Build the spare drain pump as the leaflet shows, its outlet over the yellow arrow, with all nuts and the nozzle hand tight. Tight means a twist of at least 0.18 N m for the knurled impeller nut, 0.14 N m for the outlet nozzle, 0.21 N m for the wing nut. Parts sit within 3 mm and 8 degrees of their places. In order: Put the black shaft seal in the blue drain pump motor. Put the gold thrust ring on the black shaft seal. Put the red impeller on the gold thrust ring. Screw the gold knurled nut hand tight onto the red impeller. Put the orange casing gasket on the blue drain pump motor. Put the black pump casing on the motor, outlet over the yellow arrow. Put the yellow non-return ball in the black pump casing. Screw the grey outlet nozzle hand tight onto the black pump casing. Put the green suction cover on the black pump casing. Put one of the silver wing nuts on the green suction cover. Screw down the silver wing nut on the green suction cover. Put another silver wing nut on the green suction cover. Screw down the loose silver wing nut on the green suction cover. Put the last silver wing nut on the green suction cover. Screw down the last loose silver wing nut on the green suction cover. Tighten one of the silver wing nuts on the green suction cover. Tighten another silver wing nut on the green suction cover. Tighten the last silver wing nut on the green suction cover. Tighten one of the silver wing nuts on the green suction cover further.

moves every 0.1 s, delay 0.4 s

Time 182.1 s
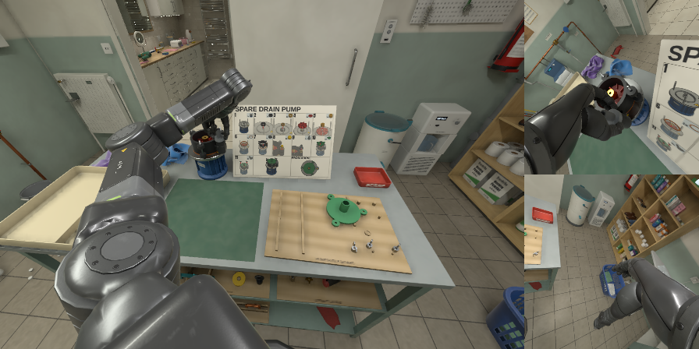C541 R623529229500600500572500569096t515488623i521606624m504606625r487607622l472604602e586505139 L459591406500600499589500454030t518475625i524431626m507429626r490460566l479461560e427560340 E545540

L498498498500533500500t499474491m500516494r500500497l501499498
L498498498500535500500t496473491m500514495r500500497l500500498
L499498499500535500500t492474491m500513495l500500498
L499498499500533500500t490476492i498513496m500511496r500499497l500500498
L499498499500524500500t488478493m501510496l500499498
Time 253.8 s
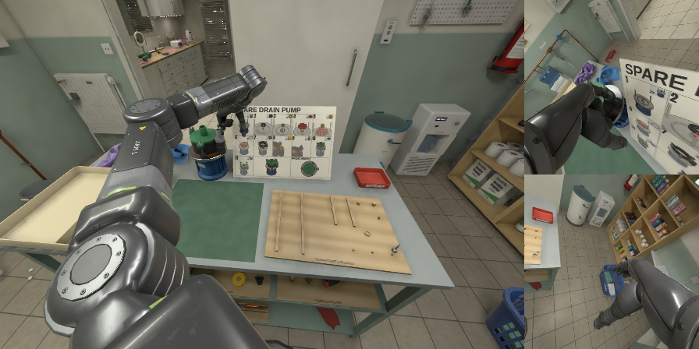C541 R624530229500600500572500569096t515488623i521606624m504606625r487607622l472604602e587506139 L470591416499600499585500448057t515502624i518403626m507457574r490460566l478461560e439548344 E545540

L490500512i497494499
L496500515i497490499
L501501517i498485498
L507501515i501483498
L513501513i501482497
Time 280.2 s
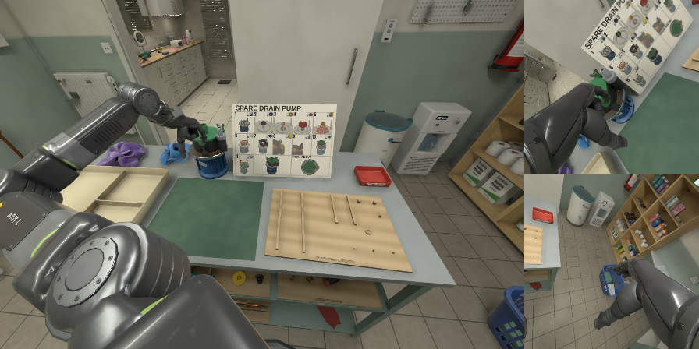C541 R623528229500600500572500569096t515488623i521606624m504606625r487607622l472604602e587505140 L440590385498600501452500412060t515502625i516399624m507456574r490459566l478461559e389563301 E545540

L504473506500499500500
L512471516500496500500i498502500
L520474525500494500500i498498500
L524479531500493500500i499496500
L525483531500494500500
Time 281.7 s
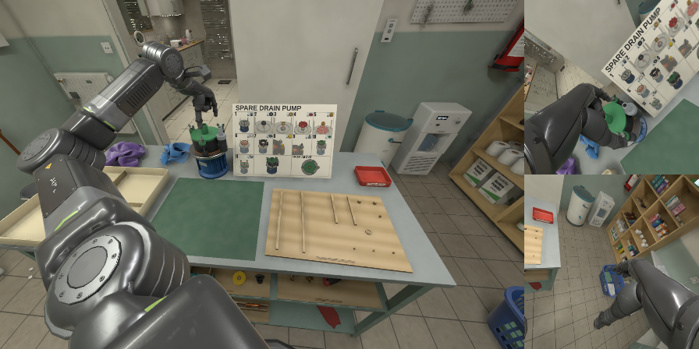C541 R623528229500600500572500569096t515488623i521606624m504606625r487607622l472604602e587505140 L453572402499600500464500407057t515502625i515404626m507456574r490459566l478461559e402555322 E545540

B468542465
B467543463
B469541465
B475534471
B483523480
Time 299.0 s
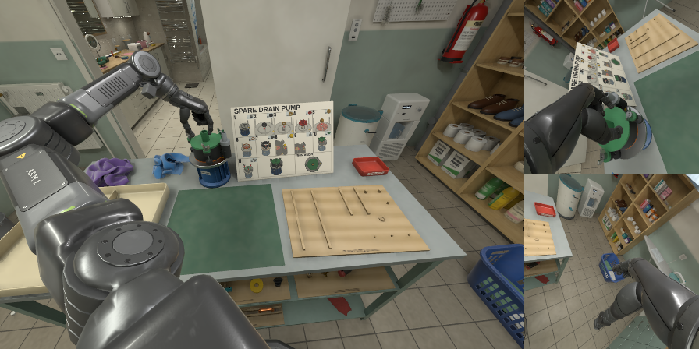C541 R623528229500600500572500569096t515488623i521606624m504606625r487607622l472604602e587505140 L447578390499600502406500467025t515481624i515426625m506457574r490460566l479461560e397545315 E545540

L495499507501464500500
L495499507500463500500
L495499507500463500500
L494499507500463500500
L494499507500463500500
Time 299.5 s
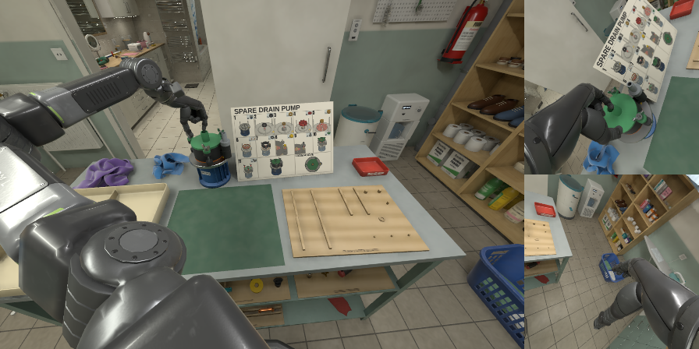C541 R623528229500600500572500569096t515488623i521606624m504606625r487607622l472604602e587505140 L444578394498600501448500415025t515481624i515426625m506457574r490460566l479461560e393537306 E545540

L494499508500463500500
L494500508500462500500
L494500508500463500500
L495499508500464500500
L496500506500470500500
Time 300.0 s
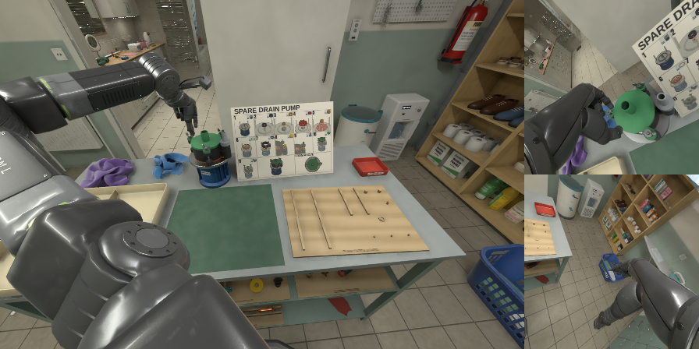C541 R623528229500600500572500569096t515488623i521606624m504606625r487607622l472604602e587505140 L440578398498600500513500401025t515481624i515426625m506457574r490460566l479461560e397530309 E545540

L497501504500478500500
L497500503500483500500e511513514
L496500502499484500500e511494509
L496499503499481500500e515472506
L497499504500475501500e524460508
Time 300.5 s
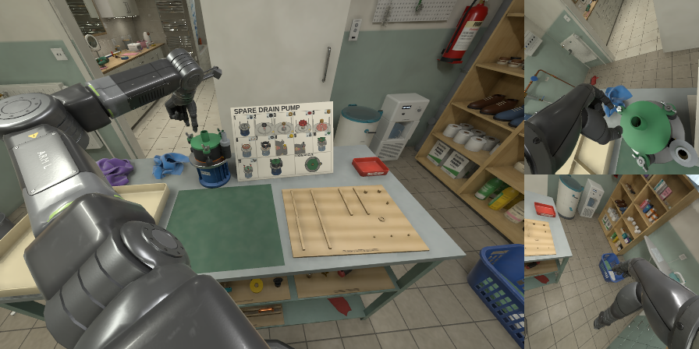C541 R623528229500600500572500569096t515488623i521606624m504606625r487607622l472604602e587505140 L436578402499600499570500429025t515481624i515426625m506457574r490460566l479461560e405539322 E545540

L497499506500470501500e532465513
L497500506500467500500e535478517
L497501506500465500500e537486517
L497503505500465500500
L497505504500469500500
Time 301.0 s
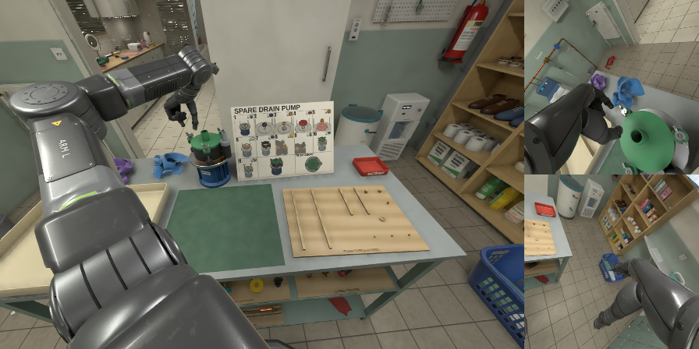C541 R623528229500600500572500569096t515488623i521606624m504606625r487607622l472604602e587505140 L433578404499600498592500460025t515481624i515426625m506457574r490460566l479461560e413533328 E545540

L496512504500482500500
L495519503500493500500
L497522502
L499520500
L500511499
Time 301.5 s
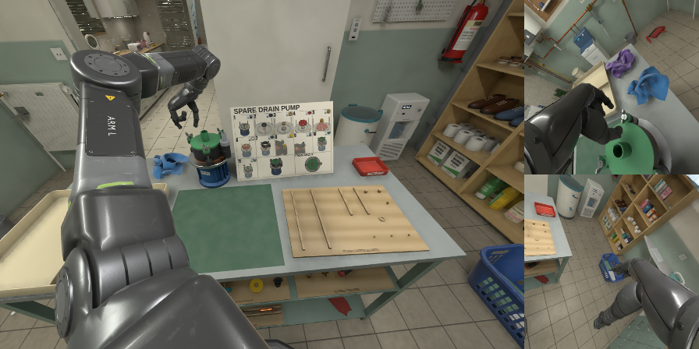C541 R623528229500600500572500569096t515488623i521606624m504606625r487607622l472604602e586505140 L431580406501600498598499521025t515481624i515426625m506457574r490460566l479461560e432527337 E545540

hold
hold
hold
hold
hold
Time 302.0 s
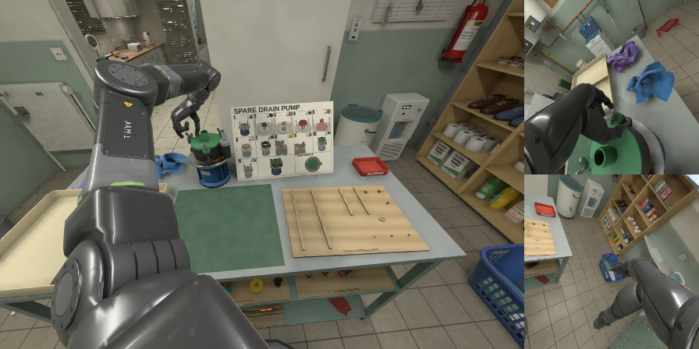C541 R623528229500600500572500569096t515488623i521606624m504606625r487607622l472604602e587505139 L429590407501600498596499527025t515481624i515426625m506457574r490460566l479461560e434531339 E545540

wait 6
L500499499
hold
hold
hold
Lt500494500i499506500
Lt500489500i500512500
Lt500489500i500512500
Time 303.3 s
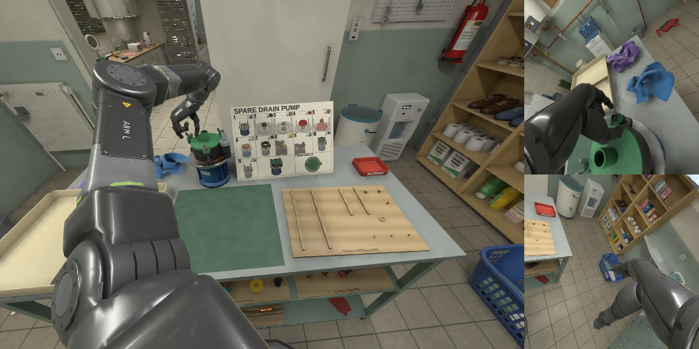C541 R623528229500600500572500569096t515488623i521606624m504606625r487607622l472604602e586505140 L429590407501600498596499527025t515481624i515426625m506457574r490460566l479461560e434531339 E545540

Lt500490500
Lt500497500i500506500
L501498499t500501500i500502500
Lt500494498i501508497m500500499r500500499l500500499
Lt501486495i502515494m500500497r500500497l500500497
Lt502484495i503515494l501500497
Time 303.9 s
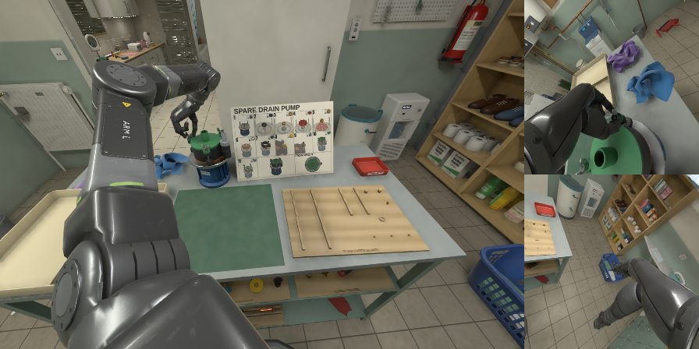C541 R623528229500600500572500569096t515488623i521606624m504606625r487607622l472604602e586505140 L429590407501600498596499527006t515469625i515439626m507457574r490460566l479461560e434531339 E545540

Lt502483494i503516494m500500497r500500497
Lt501482494i503517493m500500497r500500497l501499497
Lt501480493i503518492m500500497
L500498500500510500500t502478491i504521490m500500497r500500497
L500498500500527500500m500500497r500500497l500500498
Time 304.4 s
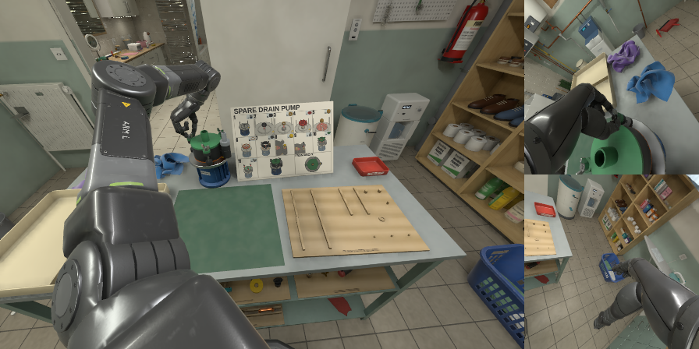C541 R623528229500600500572500569096t515488623i521606624m504606625r487607622l472604602e586505140 L429590407501600498596499527003t516468624i516443624m507457571r491460564l479461557e434531339 E545540

L500498500501537500500t502475490i504524489m500500497l500500498
L500498500501540500500i504523490m500500497r499499497l500500498
L501499500500533500500
L501499500500522500500t501477492i503520491m500499498l500499499
L501499500500515500500t500480493i502518492m500499498r500499499e482522491
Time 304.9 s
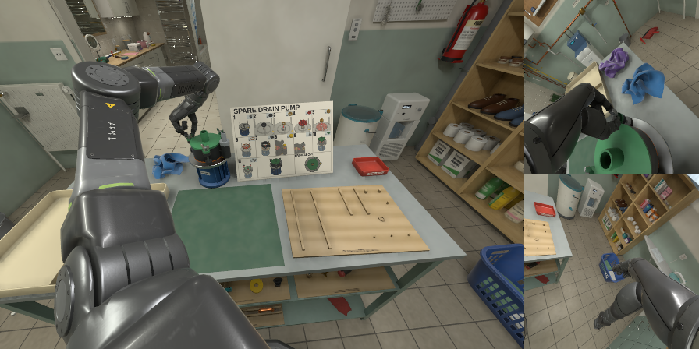C541 R623528229500600500572500569096t515488623i521606624m504606625r487607622l472604602e586505139 L429590407501600498600499502002t516467623i516443624m507456567r491460559l479460553e428530336 E545540

L501499499500512500500t499482494i503516494l500499499
L501499499500512500500t498484495i502514495m500499499r500499499
L502499500500512500500t497485495i502513495r500499499l500499499e491517495
L502499500500513501500t496486496r500498499e491499491
L502499500501520500500t496487496i502513496
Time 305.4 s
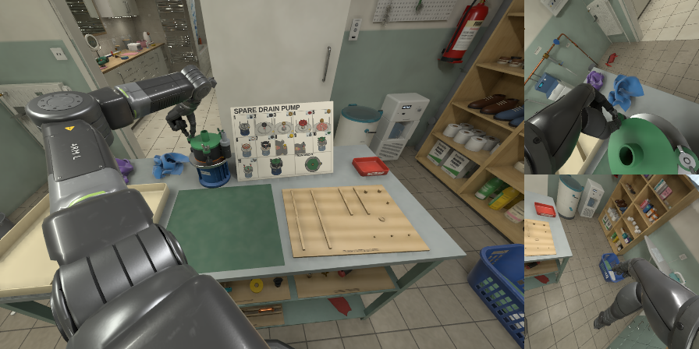C541 R623528229500600500572500569096t515488623i521606624m504606625r487607622l472604602e586505140 L429589407500600498590499457003t518468624i516444625m507455563r490459557l479459551e412539329 E545540

L501499500500528500500
L500499499500534500500t496488496
L500499499500538500500t495489497i502512496
L500499500500540499500t494491497i502511496
L500499500499541500500t493493498i502510497
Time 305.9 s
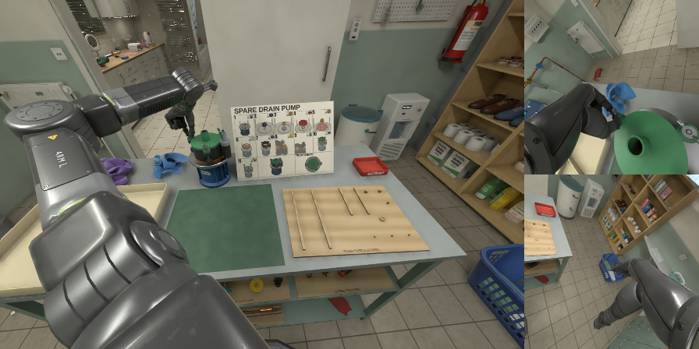C541 R623528229500600500572500569096t515488623i521606624m504606625r487607622l472604602e587505140 L429589408499600499573500432004t518467624i516442625m507455563r490457556l478458550e406542324 E545540

L500499501500541500500t492494498i501509497l500500501
L500499501500540500500i502509497m500501501r500500501
L500499501500535500500t492495498m500501502l500501502
L500499501500526500500t494495499i501508498r500501502
L501499500500519500500t493494498i501509497
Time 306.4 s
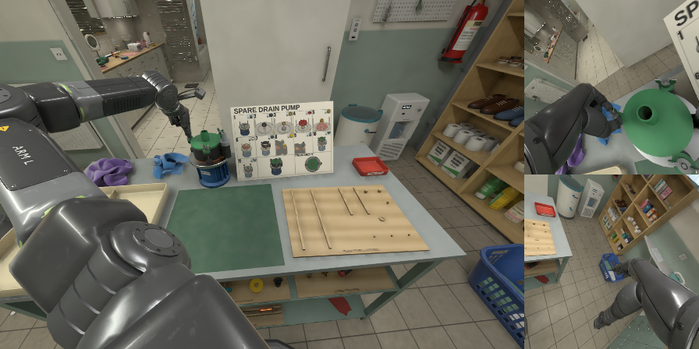C541 R623528229500600500572500569096t515488623i521606624m504606625r487607622l472604602e587505140 L429589408498600499510499401003t521466624i516441626m507455563r490457556l478458550e399531313 E545540

L501499500500515500500t492492498i502511497r499500500
L501499500500514500500t491493498i502510497m500500499l501500499
L502499500500495500500
L502499499r500500499
hold
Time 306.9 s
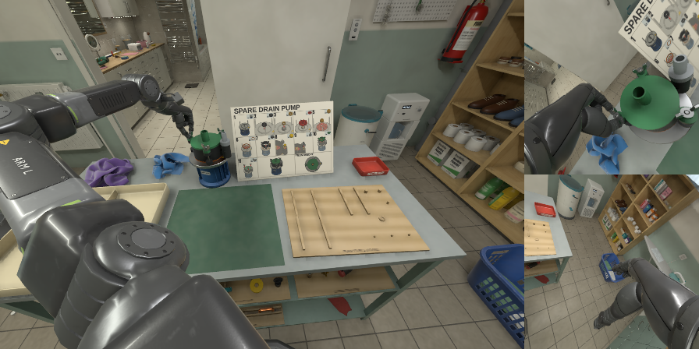C541 R623528229500600500572500569096t515488623i521606624m504606625r487607622l472604602e587505140 L429589408499600501461500408002t525466624i516441626m507456564r490458558l478459552e397537312 E545540

hold
L501499500
L501499500500505500500t492495499i501508498
L501499500500511500500t492496499m500500501r500500501l500500501
L501499500500516500500i501507498m500500502
L502499500500518500500t490498500m500500503r500501502l500500502
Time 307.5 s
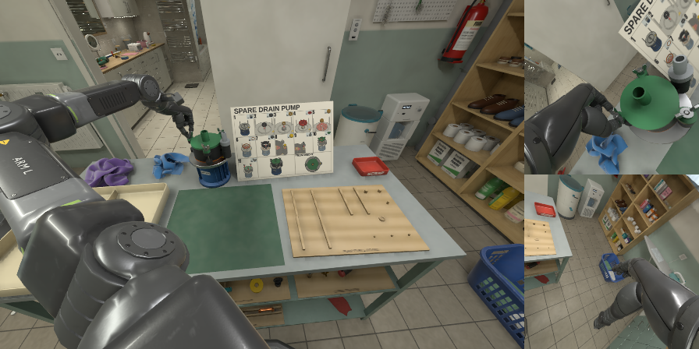C541 R623528229500600500572500569096t515488623i521606624m504606625r487607622l472604602e587505140 L429589408499600501464500407002t524466624i516441626m507456564r490458557l479459551e397537312 E545540

L502499500500516500500i501506498m499500503r500501503l501501502
L502499499500512500500t490499500m499500503r500501503l501501503
L502499500500498500500t490500500i501505499m500501503r500501503l501501503
Lm500501503
Lr500500502
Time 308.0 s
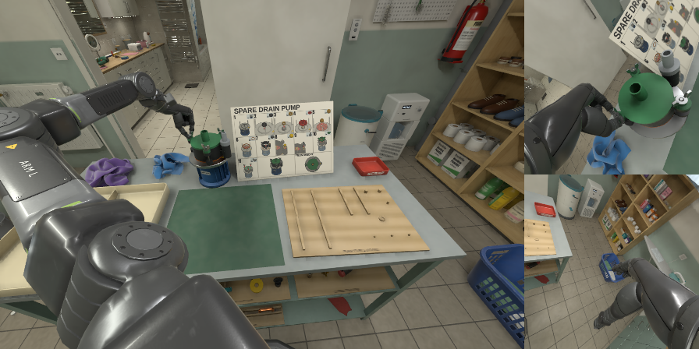C541 R623528229500600500572500569096t515488623i521606624m504606625r487607622l472604602e587505140 L429589408499600501446500416002t525465624i515441626m507456565r490458558l478459553e397541313 E545540

Li501506499m500500502l500500501
hold
Lt493499500
L501499499t493502500i501501499m500500501r500500501l500500501
Lt492508500i500492499m500500502r500500502l500500502
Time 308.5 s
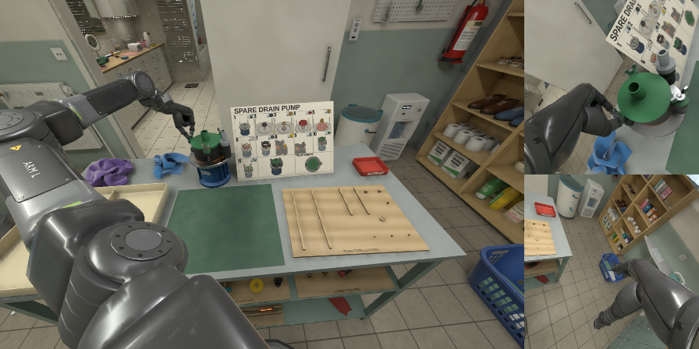C541 R623528229500600500572500569096t515488623i521606624m504606625r487607622l472604602e587505140 L429589408499600501444500417002t525466624i515441626m506457570r490459562l479460556e397541314 E545540

Lt491514500i499485499m500500502
Lt491515500i500485499m500500502r500500502
Lt489514500i500487499l501500501
Lt494506500i500496500r500501501
Lt498501500i500500501
L502497500t501498500i500502500
L502484501i500502500
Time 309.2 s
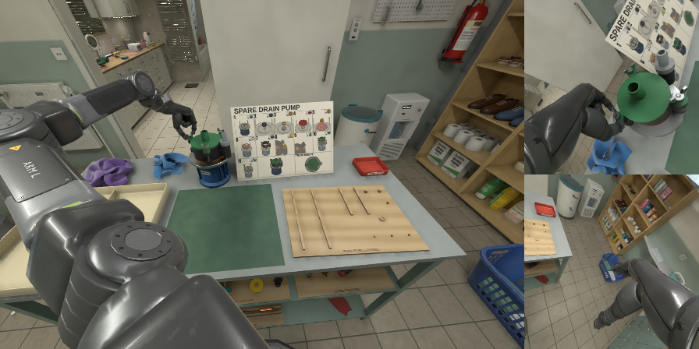C541 R623528229500600500572500569096t515488623i521606624m504606625r487607622l472604602e587505140 L429589408499600501444500417022t518479624i515427625m507457573r490459565l478461559e397541314 E545540

L503471501500499500500
L508471501500490500500
L513480502500480501500
L515488502500472501500
L516494502500467500500
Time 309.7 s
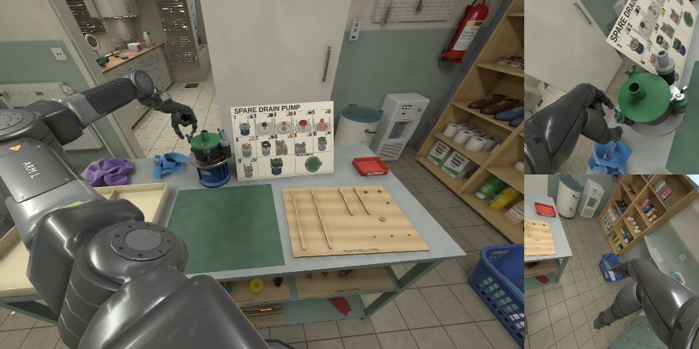C541 R623528229500600500572500569096t515488623i521606624m504606625r487607622l472604602e587505140 L429587408499600501444501417025t515481624i515426625m506457574r490460566l479461559e398541314 E545540

L517497502500465500500
L518500503500466500500
L519500504500465500500
L518500504500466500500
L513500503500472500500
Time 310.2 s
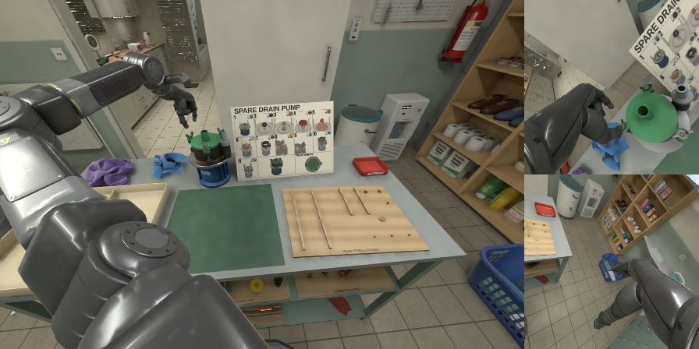C541 R623528229500600500572500569096t515488623i521606624m504606625r487607622l472604602e587505140 L435577409498600500479500402024t515481624i515426625m506457574r490460566l479461559e399536314 E545540

L508500502500480500500e513513516
L506499501500484500500e511491508
L507498500500485500500e514474506
L510498501500483500500e520462505
L513499502500476500500e533458510
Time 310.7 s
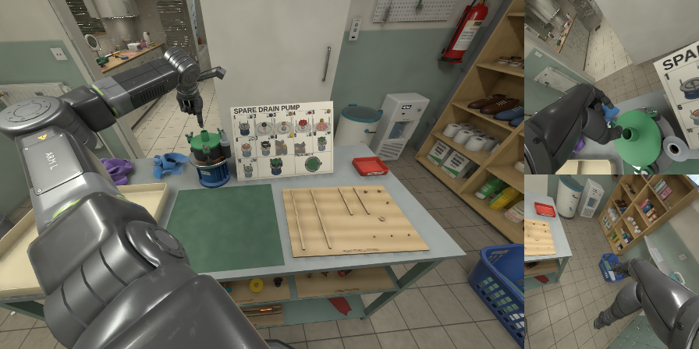C541 R623528229500600500572500569096t515488623i521606624m504606625r487607622l472604602e586505140 L443577411498600499538500408024t515481624i515426625m506457574r490460566l479461559e406541324 E545540

L517499503500469500500e544463515
L519500503500466500500
L518500503500466500500
L516501503500465500500
L514501503500467500500
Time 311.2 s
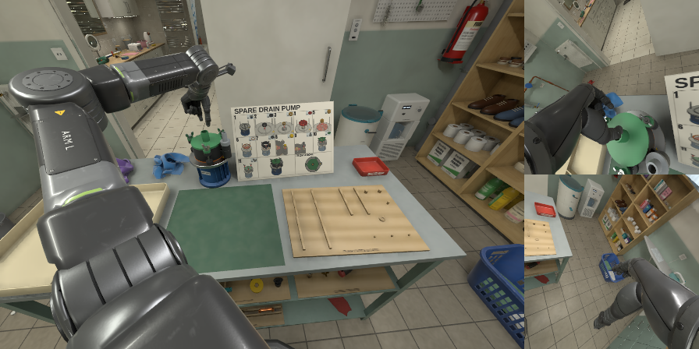C541 R623528229500600500572500569096t515488623i521606624m504606625r487607622l472604602e587505140 L446577412499600499567500426024t515481624i515426625m506457574r490460566l479461559e417528329 E545540

L512503503500469500500
L510507502500474500500
L508515501500486500500
L505521500500496500500
L502522500
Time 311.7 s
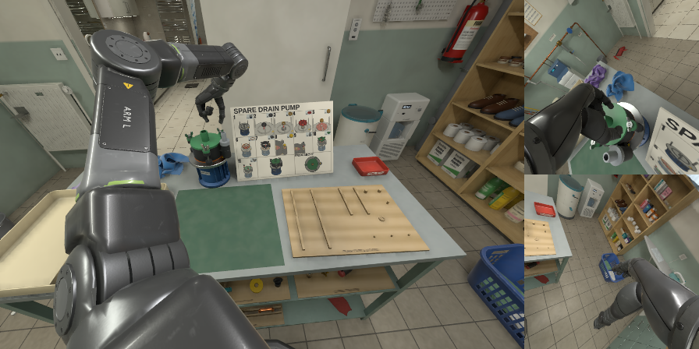C541 R623528229500600500572500569096t515488623i521606624m504606625r487607622l472604602e586505140 L455578413500600499598500481024t515481624i515426625m506457574r490460566l479461559e443521338 E545540

L501518500
hold
L500501499
L500499499
hold
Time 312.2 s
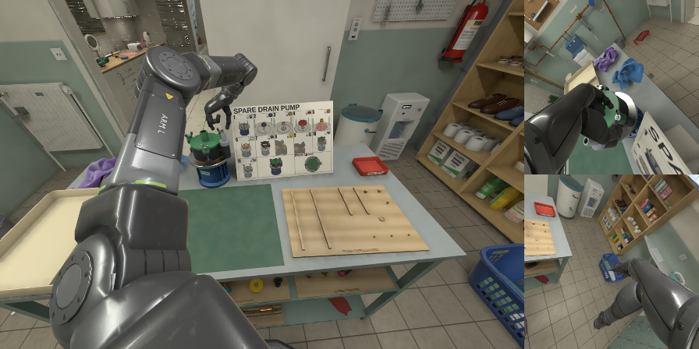C541 R623528229500600500572500569096t515488623i521606624m504606625r487607622l472604602e586505140 L458587414500600499600500505024t515481624i515426625m506457574r490460566l479461559e454527342 E545540

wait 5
L500498500t500497500i500504500
L499498500t500491500i500510500
Lt500489500i500512500
L499499499500503500500t500489500i501512500
L500499500500516500500t500491500i500506500
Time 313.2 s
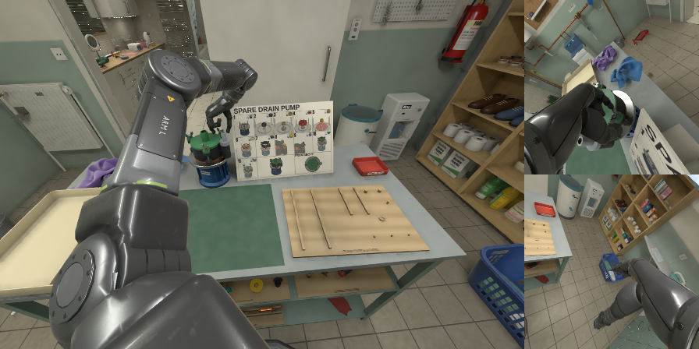C541 R623528229500600500572500569096t515488623i521606624m504606625r487607622l472604602e586505140 L458589414500600499600500505024t515481624i515426625m506457574r490460566l479461559e454528343 E545540

L500499500500530500500t500497500i500504500
L500499499500537500500t500498499i501508498
L500499499500539500500t501489496i503517494m500500498r500500498l500500498
L500499499500539500500i503515495m500500497r500500497
L500499499500538499500t499491497i501509497m500500497l501500497
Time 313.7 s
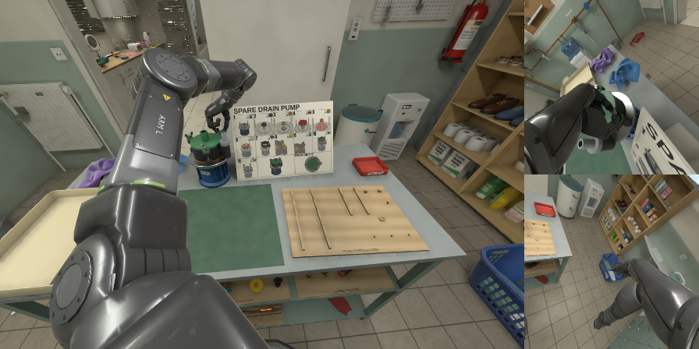C541 R623528229500600500572500569096t515488623i521606624m504606625r487607622l472604602e586505139 L458589414500600498600500495006t515469624i515438626m507457574r490460566l479461559e451527342 E545540

L500499499500538499500t499492498m500500497r500500497
L500499499500539500500t498492498m500500497r500500497l501500498
L500499499500539500500t498490497i502510497m500500497l500500498
L499499500500538500500t497489497i502512496m500500497r500500497l500500498
L499498500500539500500t496489496i502514495m500500497l500500498
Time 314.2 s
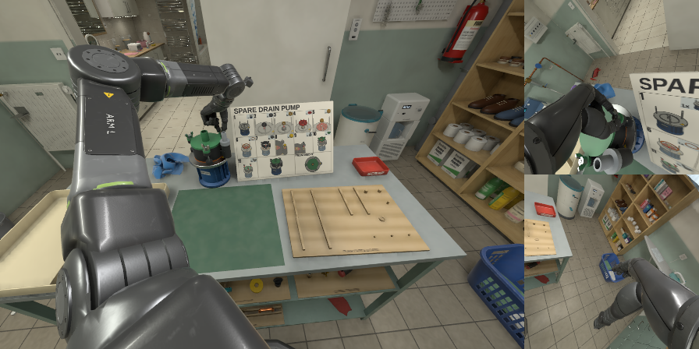C541 R623528229500600500572500569096t515488623i521606624m504606625r487607622l472604602e586505140 L458589414499600498573499431003t517468624i516442625m507457571r490460563l479461557e429525335 E545540

L500498500500539500500t495488496m500500497r500499497l500499498
L500499501500538500500t494487496i503516495m500500497l500499498e494561498
L500499501500538500500i503516494r500499498l500499498
L500499500500533500500t493487496i503515495m500499498r500499498e503515502
L500499500500529500500t490489496i502514495l500499499
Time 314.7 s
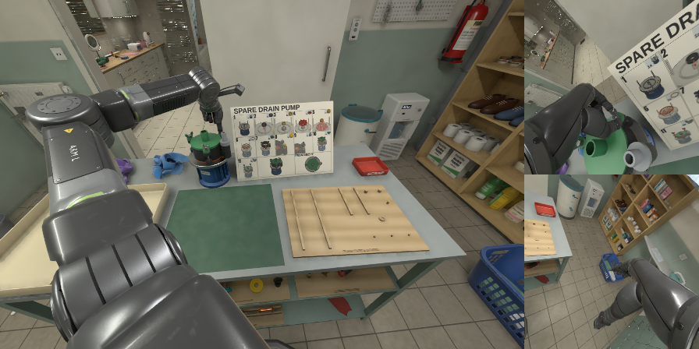C541 R623528229500600500572500569096t515488623i521606624m504606625r487607622l472604602e586505140 L458589414499600499509499400003t520467624i516442626m507456567r490460560l479460554e410543328 E545540

L500499500500525500500t490491497i502512496r499499499e505499505
L499499500500519500500t490492497i502511496r499498499
L500499500500514500500t490493498i502511497
L501499500500500500500i502510497r500499500
Lt493493498
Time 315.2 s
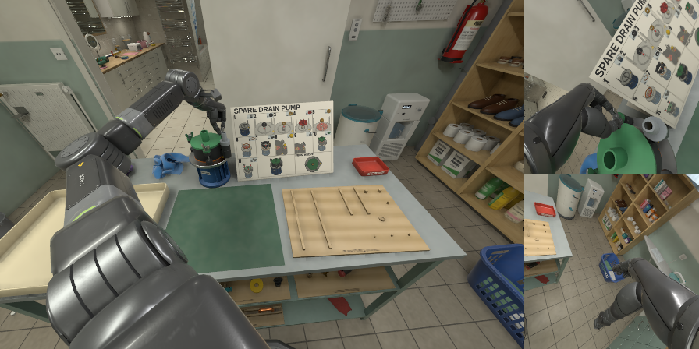C541 R623528229500600500572500569096t515488623i521606624m504606625r487607622l472604602e587505140 L458589415499600501448500414003t522467624i516442626m507455563r490459556l478459551e410560328 E545540

hold
hold
hold
L500499499500502500500t493493498i501509497m500500501
L500499499500508500500t493494499i501508498r500500501l500500501
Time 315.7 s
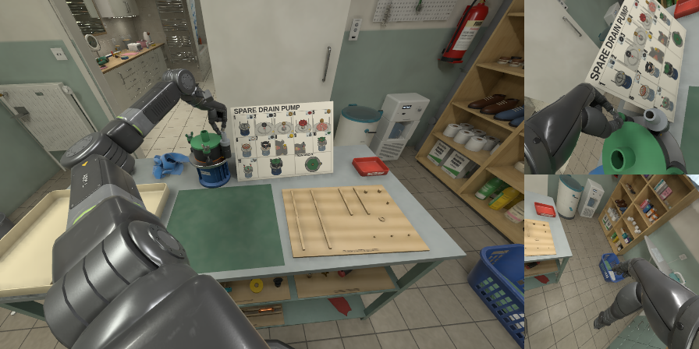C541 R623528229500600500572500569096t515488623i521606624m504606625r487607622l472604602e587505140 L458589415499600501437500422004t523467624i516442626m507455563r490457556l478458551e411561329 E545540

L500499499500514500500t493495499i501507498m500500502r500501502
L500499499500518500500t492496499r500501502l501501502
L501500499500518501500m500501503r500501502l501501502
L502500499500514501500t490499500i501507498m500501503r500501503l501501502
L501499499500497500500i500503499m500501503l500501502
Li501506499m499500503r500500503l500501502
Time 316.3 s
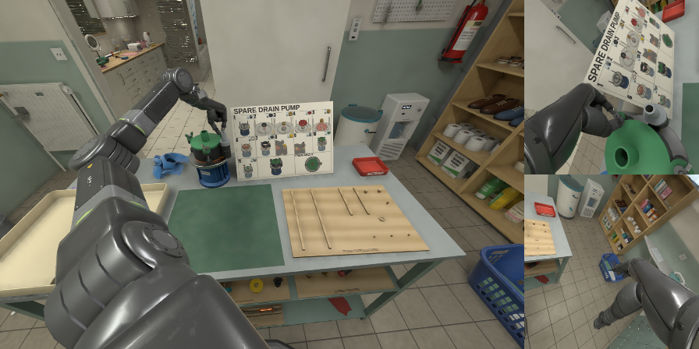C541 R623528229500600500572500569096t515488623i521606624m504606625r487607622l472604602e586505140 L458589415500600501427501431003t525466624i515441626m507455565r490458557l478458552e413563330 E545540

Lr500500502
Li501505499l501500501
Li501507498m500500501
L501499499500502500500r500500501l500500501
L500499499500507500500m500500501l500500501
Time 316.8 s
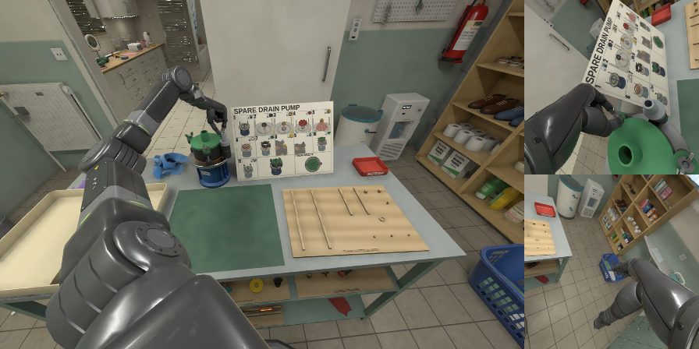C541 R623528229500600500572500569096t515488623i521606624m504606625r487607622l472604602e586505140 L458589415500600501423500436002t525466624i515441627m506456569r490459562l478460556e415565332 E545540

L500499499500512500500t490499500i501506499m500500501r500500501
L501499499500514500500i501506499m500500502r500500501l500500501
L501499499500514500500t489500500i500502499
L501499499500509500500t489499500r500501501l500500501
Lm500500501
Li501507499r500500501l501500501
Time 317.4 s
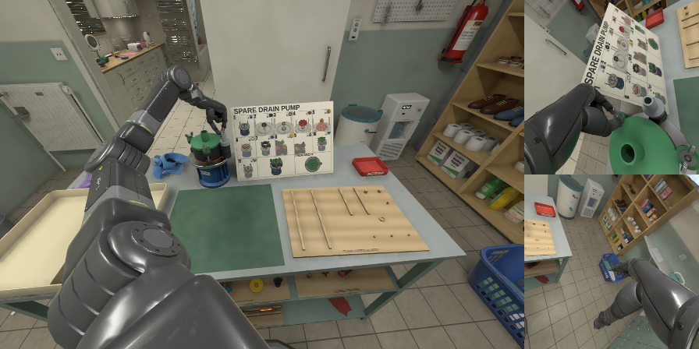C541 R623528229500600500572500569096t515488623i521606624m504606625r487607622l472604602e586505140 L458589415500600501418501443002t526465624i515440627m506456571r490459563l479460557e417566333 E545540

hold
Lr500500501
Li501505498
Li501503498
Li501506498
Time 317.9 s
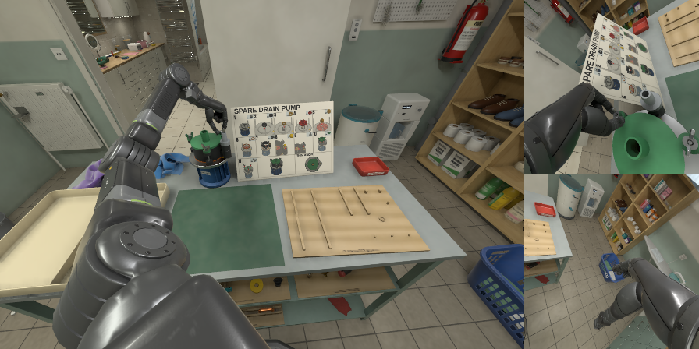C541 R623528229500600500572500569096t515488623i521606624m504606625r487607622l472604602e587505140 L458589415500600501412501453005t526467625i515439627m506456573r490460564l479460558e421567336 E545540

Li501507499
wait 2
Li501504498
L501499498500500501500t493498500i501505499
L501500497501493501500t498499500i500501500
L502499497501486500500t500501500i500499501
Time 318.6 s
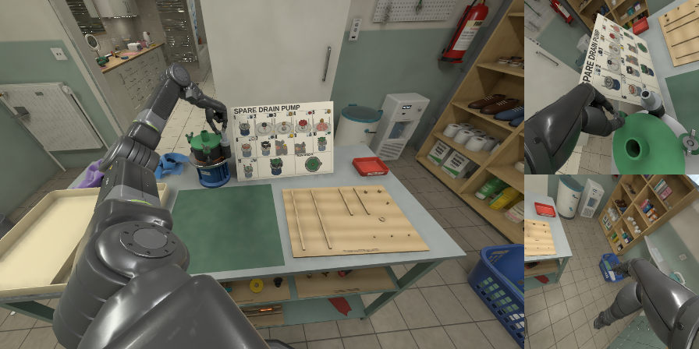C541 R623528229500600500572500569096t515488623i521606624m504606625r487607622l472604602e587505139 L458589415500600501412501453005t526468625i515439627m506456573r490460565l479460558e421567336 E545540

L502499496500483500500t501501500i500499500
L503496496500483500500t501502500i500499500
L503483497500490500500t500503500i500498499
L501470497t497506500i499494499
L493469492500498499500t494510499i500490497m500500501l500500501e487473492
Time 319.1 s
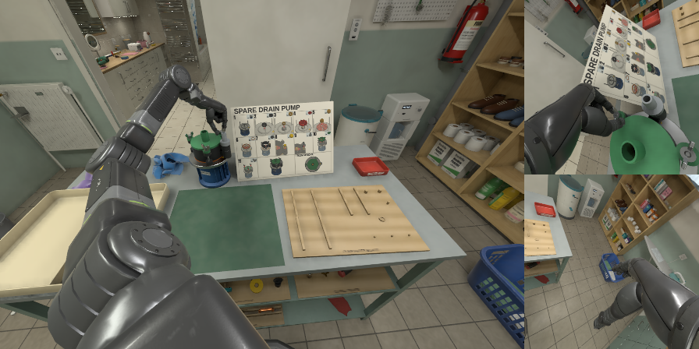C541 R623528229500600500572500569096t515488623i521606624m504606625r487607622l472604602e587505139 L458589414500600502420501440007t525469625i515437627m506456573r490460565l479460558e417566333 E545540

L487477485500497500500t492508499i500491498r500500501e471440475
L483480481500496500500t493503499i500496499
L477479475500494500500t495500500
L470479469500493500500t497499500i500502501
L468479466499492500500
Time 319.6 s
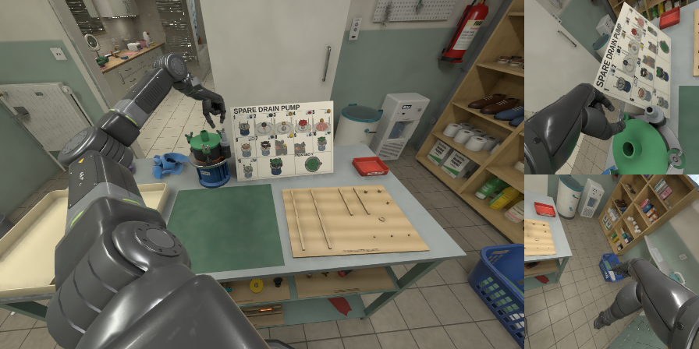C541 R623528229500600500572500569096t515488623i521606624m504606625r487607622l472604602e586505139 L456579411499600501429500430019t522477625i515430625m506456573r490460565l479461559e411558329 E545540

L468479466499492499500
L468478466499492500500
L469478466499493501500
L470478466499493501500
L470479468499493500500
